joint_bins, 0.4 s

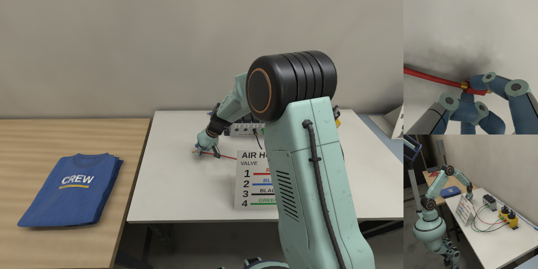R joints -2 35 102 35 33 -97, 520 95 23, 12 32 -94, 33 88 34, 19, tips 0 28 101, 12 1 142, -12 2 142. Torso joints 281. Base. Camera 50 193 670, 66 -15 -74, -22 -98 0

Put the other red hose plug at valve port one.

128 114 127 116 141 142 8 128 128 128 128 128 128 128 128 128 128 128 128 128
